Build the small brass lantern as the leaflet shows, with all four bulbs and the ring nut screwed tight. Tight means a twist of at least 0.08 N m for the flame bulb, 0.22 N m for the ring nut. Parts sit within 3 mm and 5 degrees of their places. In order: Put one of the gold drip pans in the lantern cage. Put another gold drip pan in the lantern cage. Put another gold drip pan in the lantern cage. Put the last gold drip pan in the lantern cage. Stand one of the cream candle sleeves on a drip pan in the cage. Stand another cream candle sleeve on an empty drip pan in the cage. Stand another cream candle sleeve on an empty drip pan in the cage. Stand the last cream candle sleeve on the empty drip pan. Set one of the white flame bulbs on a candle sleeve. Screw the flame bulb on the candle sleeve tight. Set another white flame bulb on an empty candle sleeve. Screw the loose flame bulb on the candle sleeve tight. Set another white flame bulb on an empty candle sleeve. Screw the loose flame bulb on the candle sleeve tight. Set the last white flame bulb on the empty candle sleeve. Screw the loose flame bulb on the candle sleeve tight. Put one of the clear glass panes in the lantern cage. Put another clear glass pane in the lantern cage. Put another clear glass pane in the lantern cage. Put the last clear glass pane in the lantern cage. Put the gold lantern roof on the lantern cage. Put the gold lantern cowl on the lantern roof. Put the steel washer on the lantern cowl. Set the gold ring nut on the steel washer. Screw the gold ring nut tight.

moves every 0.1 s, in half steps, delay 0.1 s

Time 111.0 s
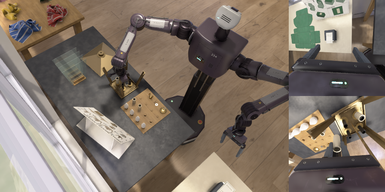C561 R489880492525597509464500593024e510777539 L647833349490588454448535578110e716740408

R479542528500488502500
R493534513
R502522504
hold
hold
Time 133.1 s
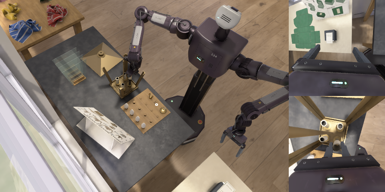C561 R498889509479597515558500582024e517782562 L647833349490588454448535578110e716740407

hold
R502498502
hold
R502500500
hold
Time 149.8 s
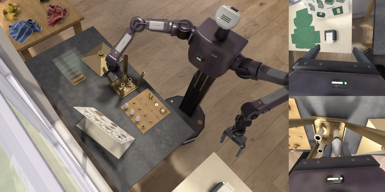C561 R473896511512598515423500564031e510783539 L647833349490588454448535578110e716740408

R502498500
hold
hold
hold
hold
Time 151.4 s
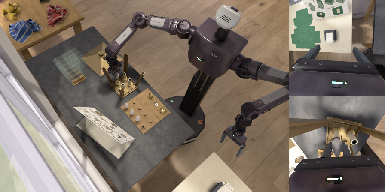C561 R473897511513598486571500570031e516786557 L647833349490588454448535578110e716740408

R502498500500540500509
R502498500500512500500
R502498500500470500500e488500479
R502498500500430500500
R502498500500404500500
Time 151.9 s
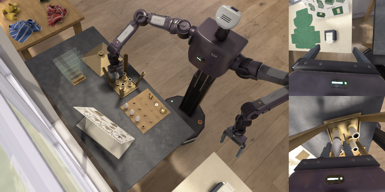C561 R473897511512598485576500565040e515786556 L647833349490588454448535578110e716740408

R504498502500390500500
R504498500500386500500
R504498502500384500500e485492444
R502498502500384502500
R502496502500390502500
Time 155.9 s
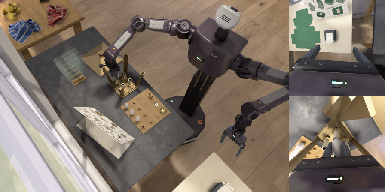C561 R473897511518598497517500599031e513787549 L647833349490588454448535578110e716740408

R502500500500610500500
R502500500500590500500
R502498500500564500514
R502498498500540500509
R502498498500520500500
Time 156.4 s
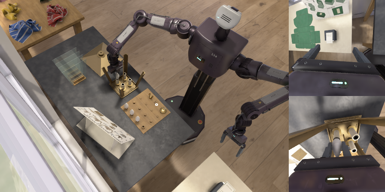C561 R473897511510598484584500554031e516786559 L647833349490588454448535578110e716740407

hold
hold
hold
R502498500498500500500
hold
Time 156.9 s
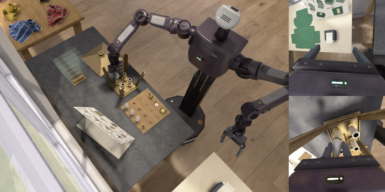C561 R473897510509598483587500549040e517786559 L647833349490588454448535578110e716740407

hold
hold
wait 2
R504500502
hold
hold
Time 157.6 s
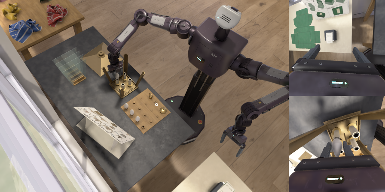C561 R473897511509598483587500549040e517786559 L647833349490588454448535578110e716740408

hold
R502498500500464500500
R502498500500424500500
R502498498500402500500
R504498500500390502500e478500443
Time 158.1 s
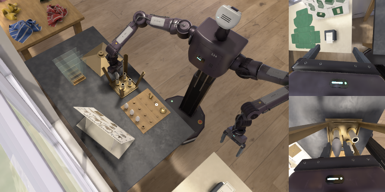C561 R473897511516598489554500584040e514787553 L647833349490588454448535578110e716740407

R502498500500386502500
R502496502500386500500
R504498502502384500500
R502498500500388502500
R504498500500410500500
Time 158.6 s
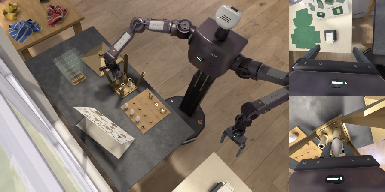C561 R473897511516598509449500586040e511785541 L647833349490588454448535578110e716740407

R504498502500436500488
R502498502500462500500
hold
R502500500500530500500
R504500500500570500500
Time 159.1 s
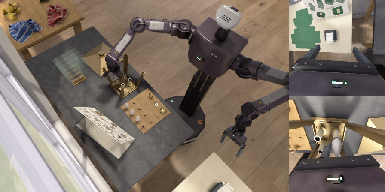C561 R473897511514598513432500573032e510785540 L647833349490588454448535578110e716740407

R504498502500596500500e505508513
R504498502500610500500
R504500502500614500495
R504500502500614500500
R504500502500614500500
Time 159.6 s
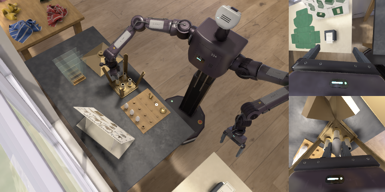C561 R473897511518598495527500596031e513787549 L647833349490588454448535578110e716740408

R504500502500610500500
R504498500500590500500
R504498500500566500514
R504498500500538500509
hold
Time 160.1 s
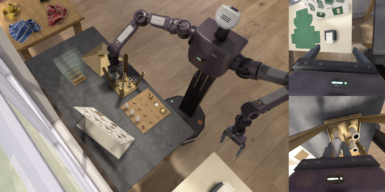C561 R473897511510598483586500552031e517786559 L647833349490588454448535578110e716740408

R504498502500470500500
R504498502500430500500e480502460
R502498498500404500500
R500498498500390500500
R504500500502386500500
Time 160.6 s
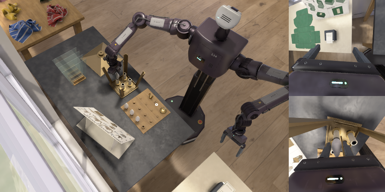C561 R473897511518598493535500594040e513787550 L647833349490588454448535578110e716740408

R502498500500384502500
R502496502500384500500
R504496504500390500500
R502498502500410500500e493488471
R502498502500434500487
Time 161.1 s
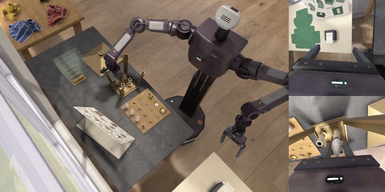C561 R473897511515598512437500578040e510785540 L647833349490588454448535578110e716740408

R502498498500460502500
R502500500500488500500
R502500502500530500500
R504498502500570500500
R504500502500598500500
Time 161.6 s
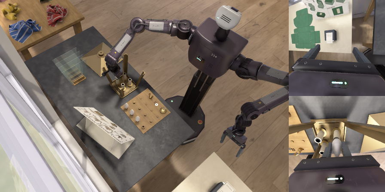C561 R473897511516598510444500583031e511785541 L647833349490588454448535578110e716740408

R504500502500610500500
R504500502500614500495
R504500502500614500500
R504500500500614500500
R504500500500610500500
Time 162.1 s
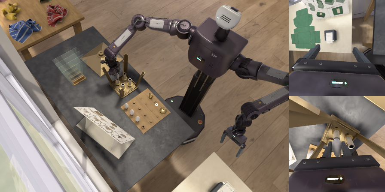C561 R473897511517598491548500588031e514787552 L647833349490588454448535578110e716740408

R504500502500590500500e513490535
R504498502500564500514
R504498500500538500509
hold
R504498500500470500500
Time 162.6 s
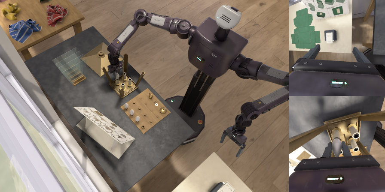C561 R473897511509598483586500551031e517786559 L647833349490588454448535578110e716740407

R504498502500430500500
R502498500500404500500
R502500498500390500500
R502498498500386500500
R502498500500384500500e485496444
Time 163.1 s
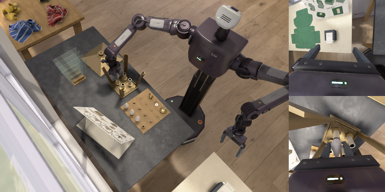C561 R473898511519598497513500599040e512787547 L647833349490588454448535578110e716740407

R502498502500384502500
R502496502500390502500
R504496502500410500500
R502498502500434500487
R502500502500460500500
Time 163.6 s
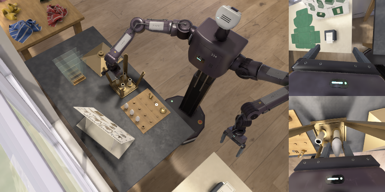C561 R473897511514598513429500570040e511785540 L647833349490588454448535578110e716740408

R502498500500482500500
R502500500500494500500
hold
hold
hold
R502498502500500500495
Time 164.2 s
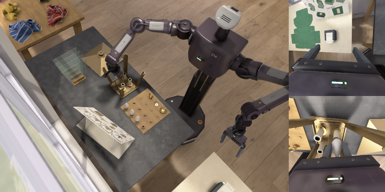C561 R473897511513598514423500564031e510785540 L647833349490588454448535578110e716740408

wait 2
R502498502500536502500
R502498502500576502500e500506502
R504500502500598500500
R504500502500610500500
R504500502500614500500
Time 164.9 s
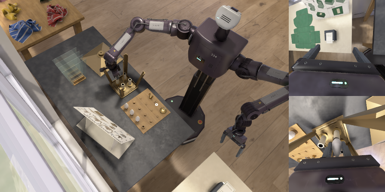C561 R473897511519598503484500599031e511786544 L647833349490588454448535578110e716740408

R504500502500614500500
R504500502500614500500
R502500502500610500500
R502500502500590500500
R502500502500566500514
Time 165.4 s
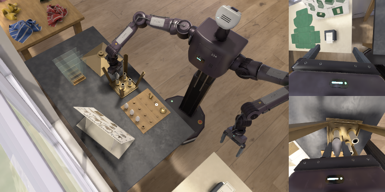C561 R473897511512598485576501565031e516787557 L647833349490588454448535578110e716740408

R502498502500540500509
R502498502500512500500
R504498502500468500500
R504498500500428500500e482502460
R502500498500404500500
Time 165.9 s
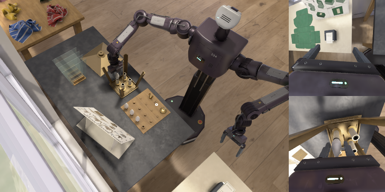C561 R473898511514598486570500572040e515787556 L647833349490588454448535578110e716740408

R500498498500392500500
R504498500502386500500
R504496500502384500500
R504498502500384500500
R502498502500390500500
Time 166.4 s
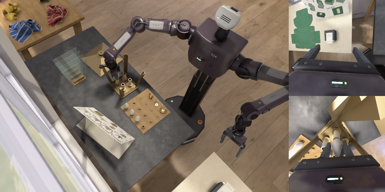C561 R473898511518598506469500595040e511787543 L647833349490588454448535578110e716740408

R502498502500410500500e493488471
R504498500500434500487
R502498500500460502500
R502500502500488500500
R502500502500532500500
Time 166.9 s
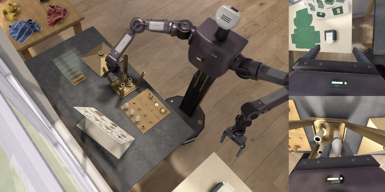C561 R473898511513598515425500566040e510784539 L647833349490588454448535578110e716740408

R502498500500570500500
R504498502498596500500
R504498502500610500500
R504498502500614500495
R504498502500614500500
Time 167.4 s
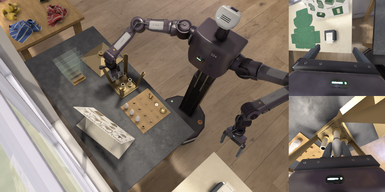C561 R473898511519598499506500600031e512787546 L647833349490588454448535578110e716740408

R504498500500614500500
R504498500500610500500
R504498500500590500500
R504498500500566500514
R504498500500538500509
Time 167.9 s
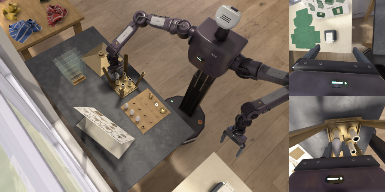C561 R473898511510598484583500556031e517787559 L647833349490588454448535578110e716740408

hold
R504498500500470500500e492498481
R504498502500430500500
R500498500500404500500
R502500500500390500500
